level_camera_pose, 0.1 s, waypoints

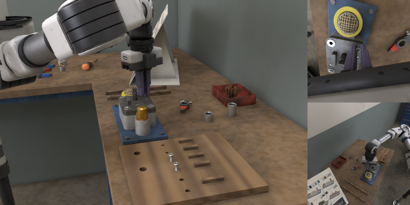R -39 305 887, 0 100 0, 79 0 62, 10. Base. Camera 383, -1 36 93, 100 3 0
R490576472500600500579500562010 B500500500

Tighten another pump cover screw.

R490576472500600500592500539000
